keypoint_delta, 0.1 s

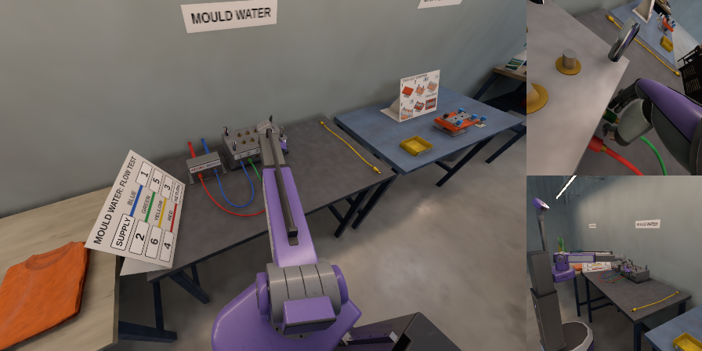R 71 743 829, -17 99 3, 90 14 40, 29, tips 15 26 122, 24 70 123, 6 70 123, -8 31 74, -19 31 70. Base. Camera 808, 0 75 67, 100 0 0

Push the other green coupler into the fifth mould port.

R502499496501500505493499502t500500500i500500500r500501502l501501500 B500500500
